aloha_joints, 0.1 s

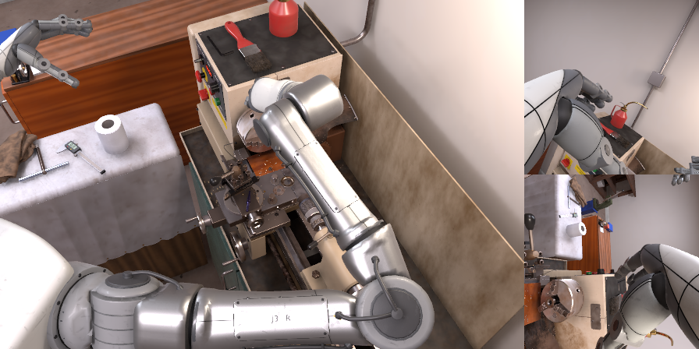R joints 47 86 -22 127 100 -53 -44, 595 -285 513, 62 1 -78, 4 100 4, 73, tips 9 -10 133, 17 112 134, 7 47 81, -11 43 72. L joints 54 38 9 141 -127 93 -87, 487 84 642, 37 -85 -37, -91 -27 -31, 104, tips 9 10 133, 25 -112 135, 7 -113 135, -11 -113 131. Torso joints 869. Camera -83 -548 1252, 55 25 -80, 37 -93 -3
[0.938, 0.665, 0.158, 2.457, -2.209, 1.632, -1.524, 1.00, 0.009, 0.010, 0.133, 0.025, -0.112, 0.135, 0.007, -0.113, 0.135, -0.011, -0.113, 0.131, 0.829, 1.509, -0.392, 2.220, 1.750, -0.921, -0.771, 0.71, 0.009, -0.010, 0.133, 0.017, 0.112, 0.134, 0.007, 0.047, 0.081, -0.011, 0.043, 0.072, 0.869]

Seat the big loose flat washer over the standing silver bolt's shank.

[0.932, 0.664, 0.158, 2.459, -2.210, 1.629, -1.525, 1.00, 0.009, 0.010, 0.133, 0.025, -0.112, 0.135, 0.007, -0.113, 0.135, -0.011, -0.113, 0.131, 0.905, 1.491, -0.462, 2.181, 1.856, -1.071, -0.804, 0.71, 0.009, -0.010, 0.133, 0.017, 0.112, 0.134, 0.006, 0.047, 0.082, -0.011, 0.043, 0.072, 0.871]
